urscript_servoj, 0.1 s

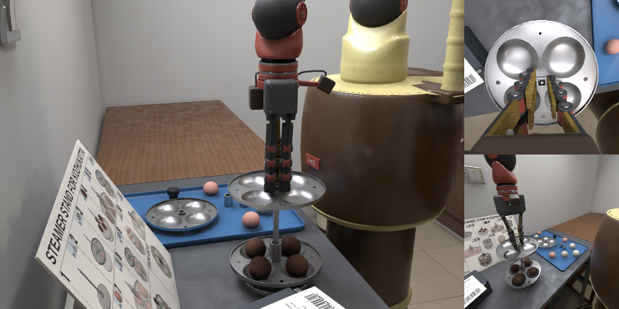R joints -32 12 38 102 -1 28 53, 441 253 200, 1 -1 -100, -34 -94 1, 16. Torso joints 362. Camera 800 912 490, -37 -88 -31, -92 39 -2
servoj([-0.5564, 0.2060, 0.6672, 1.7725, -0.0192, 0.4911, 0.9163])
rq_move(225)
set_torso([0.362])

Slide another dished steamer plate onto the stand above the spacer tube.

servoj([-0.5561, 0.2153, 0.6726, 1.7683, -0.0190, 0.4802, 0.9159])
rq_move(255)
